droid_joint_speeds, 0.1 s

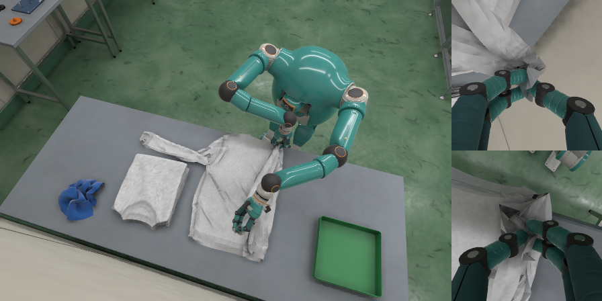R joints 119 31 -89 119 -90 75 163, 314 41 40, 0 0 -100, -65 76 0, 0, tips 0 -6 143, 12 7 146, -12 7 146. L joints 110 38 -66 49 -119 57 86, 828 125 194, 72 -7 -69, 51 72 46, 0, tips 0 6 143, 12 -7 145, -12 -7 145. Torso joints 408. Base. Camera 1025 198 1218, -38 -27 -88, -59 81 1

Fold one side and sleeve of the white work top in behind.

[-0.01, -0.01, -0.01, -0.01, -0.01, 0.00, 0.00, 1.00, 0.000, 0.000, 0.000, 0.000, 0.000, 0.000, 0.000, 0.000, 0.000, -0.12, -0.10, -0.03, -0.17, -0.06, -0.22, -0.03, 1.00, 0.000, 0.000, 0.000, 0.000, 0.000, 0.000, 0.000, 0.000, 0.000, 0.000, 0.000, 0.000, 0.00]
